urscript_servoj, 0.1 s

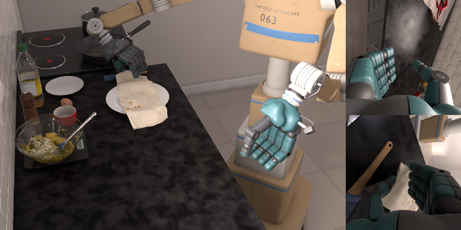R joints 1 68 53 105 -107 -125, 283 -589 54, -9 70 -71, -1 71 70, 30, tips 0 -29 181, 43 26 184, 14 26 184, -14 26 184, -43 26 184. L joints 42 11 85 26 -88 167, 721 126 180, 54 -31 -78, 68 -39 62, 50, tips 0 40 181, 43 -36 184, 14 -36 184, -14 -36 184, -43 -36 184. Torso joints 620. Camera 1681 374 981, -72 -39 -57, -48 88 0
servoj([0.0165, 1.1789, 0.9336, 1.8292, -1.8729, -2.1896]) # right
rq_move(206) # right
set_thumb([0.000, -0.029, 0.181]) # right
set_index([0.043, 0.026, 0.184]) # right
set_middle([0.014, 0.026, 0.184]) # right
set_ring([-0.014, 0.026, 0.184]) # right
set_little([-0.043, 0.026, 0.184]) # right
servoj([0.7381, 0.1839, 1.4884, 0.4464, -1.5313, 2.9130]) # left
rq_move(173) # left
set_thumb([0.000, 0.040, 0.181]) # left
set_index([0.043, -0.036, 0.184]) # left
set_middle([0.014, -0.036, 0.184]) # left
set_ring([-0.014, -0.036, 0.184]) # left
set_little([-0.043, -0.036, 0.184]) # left
set_torso([0.620])

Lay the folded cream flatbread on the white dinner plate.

servoj([0.0174, 1.1810, 0.9264, 1.8286, -1.8763, -2.1959]) # right
rq_move(207) # right
set_thumb([0.000, -0.030, 0.180]) # right
rq_move(172) # left
set_thumb([0.000, 0.041, 0.181]) # left
set_middle([0.014, -0.037, 0.184]) # left
